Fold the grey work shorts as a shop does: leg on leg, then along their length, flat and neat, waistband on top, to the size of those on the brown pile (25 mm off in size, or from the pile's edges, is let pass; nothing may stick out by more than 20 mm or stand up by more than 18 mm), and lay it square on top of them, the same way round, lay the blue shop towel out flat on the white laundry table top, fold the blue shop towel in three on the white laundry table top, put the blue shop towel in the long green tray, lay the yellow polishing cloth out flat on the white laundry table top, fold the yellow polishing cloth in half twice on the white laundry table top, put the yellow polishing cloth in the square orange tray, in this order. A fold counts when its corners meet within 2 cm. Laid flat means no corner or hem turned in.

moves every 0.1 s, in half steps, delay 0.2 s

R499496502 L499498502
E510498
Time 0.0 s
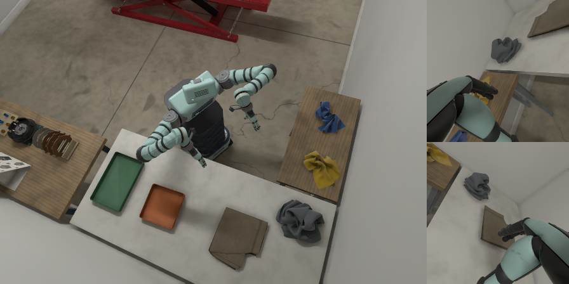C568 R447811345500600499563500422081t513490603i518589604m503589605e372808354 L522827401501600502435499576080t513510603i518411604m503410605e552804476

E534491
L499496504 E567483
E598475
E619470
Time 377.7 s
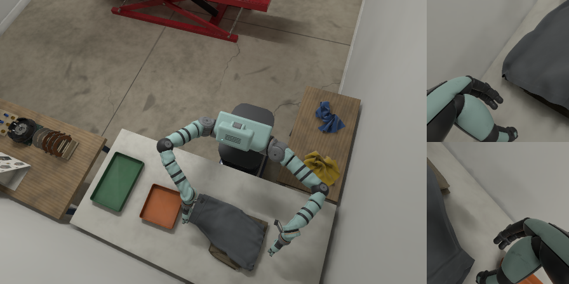C568 R426866276497600495462494408049t513509604i517570606m504570606e404799362 L545870235497600492558508581040t512487604i518434605m503435605e611843306

L490504562478492515500t500501500i500499500
L481506557478492515500i500499500
L475508553478494515500i500499500
L474508549478494515500m500499500
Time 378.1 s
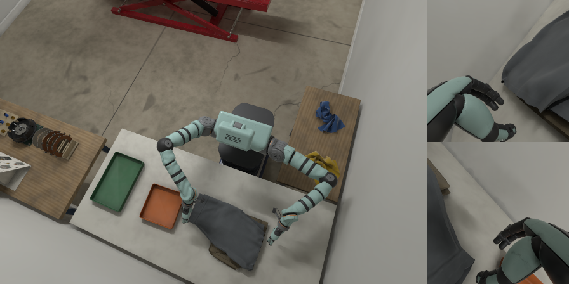C568 R426866276497600495462494408049t513509604i517570606m504570606e404799362 L543872247488596477552526581034t513484604i518437605m503437605e621836317

L478508537483494511500
L486504525488494507500
L494500513493498505500
hold
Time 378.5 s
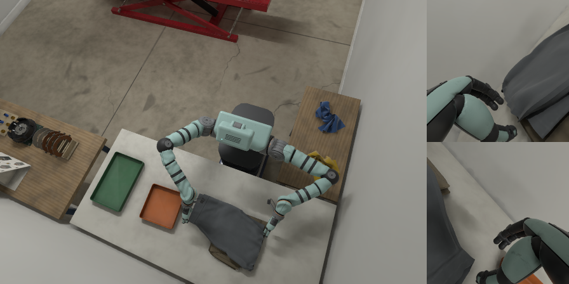C568 R426866276497600495462494408049t513509604i517570606m504570606e404799362 L537874255480590462545543578036t513485604i518436605m503436605e625837322

hold
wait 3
L501498504
hold
hold
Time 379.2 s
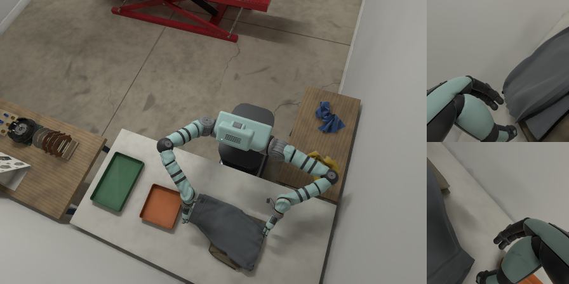C568 R426866276497600495462494408049t513509604i517570606m504570606e404799362 L537874256479590461544545578036t513485604i518436605m503436605e625840322

hold
L499498498505498496500
L495502493512498493500
L491504488518500491500
L489506487521500488500
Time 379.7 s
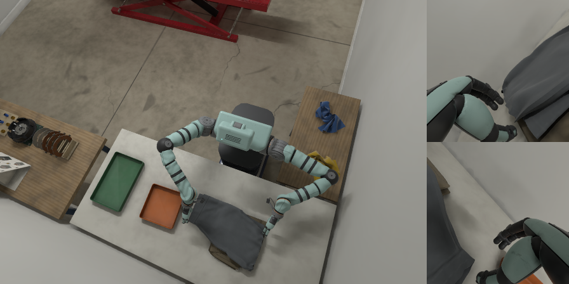C568 R426866276497600495462494408049t513509604i517570606m504570606e404799362 L537875256480590462544543579036t513485604i518436605m503436605e625839321

L489508489523500487500
L490510491521500488500
L493510494515500490500
L496512495512500493500
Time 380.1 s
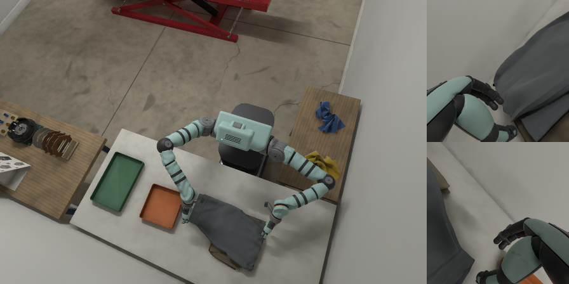C568 R426866276497600495462494408049t513509604i517570606m504570606e404799362 L535877253488597477547526584036t513485604i518436605m503436605e620842315

L496514495509500495500
L497516497509500495500
L497512499507500497500
L498508501504500499500
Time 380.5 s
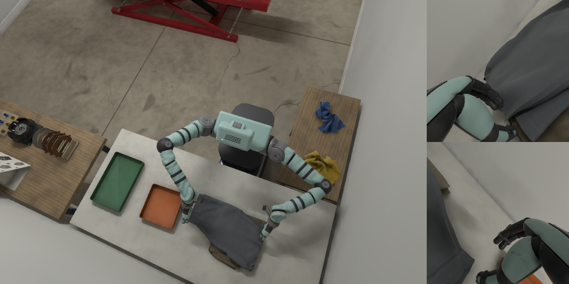C568 R426866276497600495462494408049t513509604i517570606m504570606e404799362 L534881251495599487549514586036t513485604i518436605m503436605e616845310

L498502501
hold
hold
Lt500499501
